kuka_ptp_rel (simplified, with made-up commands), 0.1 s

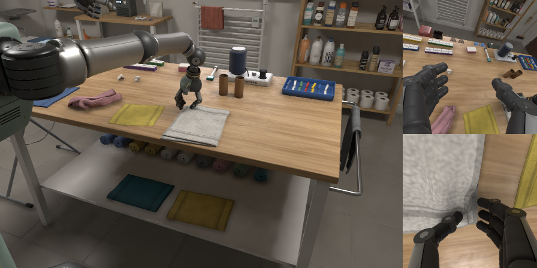R joints 89 12 -133 20 -59 50 11, 740 -288 868, 7 23 -97, -22 95 21, 26, tips 0 -21 144, 23 21 147, 0 22 147, -23 18 147. L joints 137 24 -124 97 -42 -8 -105, 737 78 1246, 81 -20 -55, -10 -97 20, 76, tips 0 48 145, 23 -46 147, 0 -46 147, -23 -46 147. Torso joints 721. Camera -398 -818 1466, 80 32 -51, 37 -93 -1

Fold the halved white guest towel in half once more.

R: PTP_REL {A1 -0.23, A2 -0.43, A3 0.56, A4 -0.77, A5 -0.81, A6 -0.25, A7 -0.71}
R: GRIP(51.4)
R: SET_thumb({thumb_x 0.0, thumb_y -2.3, thumb_z 1.2})
R: SET_index({index_x 0.0, index_y 1.2, index_z 0.6})
R: SET_ring({ring_x 0.0, ring_y 1.4, ring_z 0.3})
L: PTP_REL {A1 0.00, A2 0.00, A3 0.00, A4 -0.06, A5 0.01, A6 0.05, A7 -0.03}
L: GRIP(75.5)
